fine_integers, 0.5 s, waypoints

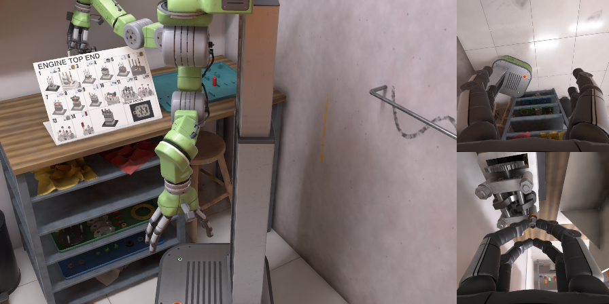R 558 -510 1035, 28 14 -95, -46 89 0, 8, tips 18 -12 146, 18 12 146, -18 6 145, -18 -6 145. L 96 468 924, 0 0 -100, 93 37 0, 126, tips 18 74 147, 18 -74 147, -18 -74 147, -18 74 147. Base. Camera 22 1412 1782, -4 -84 -54, -100 3 2
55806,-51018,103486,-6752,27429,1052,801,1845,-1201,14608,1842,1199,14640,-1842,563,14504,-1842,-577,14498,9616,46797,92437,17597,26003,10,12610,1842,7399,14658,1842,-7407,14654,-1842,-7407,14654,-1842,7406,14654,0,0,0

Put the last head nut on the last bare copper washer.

55877,-52171,103431,4609,27415,-822,0,1831,1147,13403,1842,-2136,12714,-1842,-2382,12601,-1842,2377,12597,9613,46791,92438,17596,26000,1,12610,1842,7401,14657,1842,-7408,14653,-1842,-7408,14653,-1842,7409,14653,-2,2,-1
